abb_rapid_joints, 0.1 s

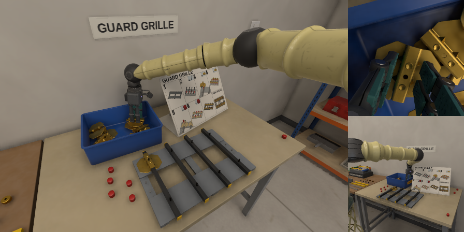R joints 75 61 86 66 97 70 -14, 807 -623 59, 1 11 -99, -30 95 11, 34. Torso joints 749. Base. Camera 374 -73 555, 30 -75 -58, -92 -38 1
MoveAbsJ [75.1,60.6,86.1,66.0,97.0,70.3,-13.8], vmax, fine, tool0;
g_MoveTo 34.4;
Set_torso [749.4];
Set_base [0.0,0.0,0.0];

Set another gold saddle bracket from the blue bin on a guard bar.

MoveAbsJ [75.1,60.8,86.1,66.3,96.9,69.8,-13.7], vmax, fine, tool0;
g_MoveTo 0.4;
Set_base [0.1,0.0,0.0];
